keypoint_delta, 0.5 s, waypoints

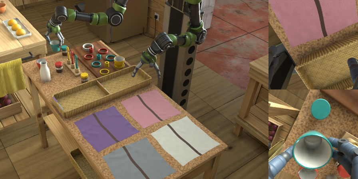R -484 1063 1832, 0 100 0, 94 0 -34, 56, tips 0 -40 145, 12 34 146, -12 34 147. L 106 1057 1495, -5 100 -2, -100 -5 -8, 126, tips 0 75 145, 12 -74 147, -12 -74 147. Base. Camera 1183, 2 61 79, 100 -3 0

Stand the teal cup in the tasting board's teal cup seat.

R584463542516500494489499505t500511498i500490498m500490498 L500500500 B500500500
